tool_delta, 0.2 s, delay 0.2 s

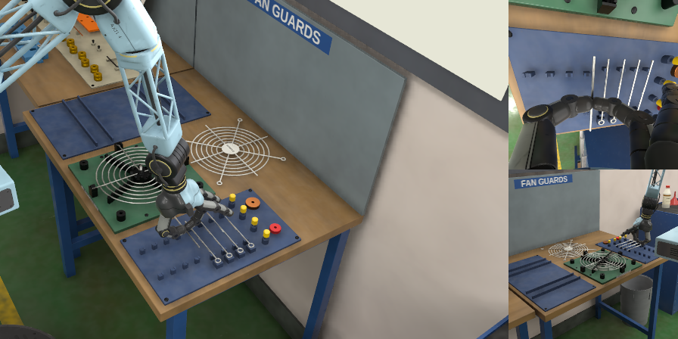R -64 1101 1077, 17 98 13, 79 -21 57, 0, tips 0 -12 158, 30 118 162, 0 7 160, -30 119 161. Camera 1164, 7 63 77, 99 -11 0

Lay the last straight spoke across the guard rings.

R593514487506500500501t500506497i500493505m500491495r500494505
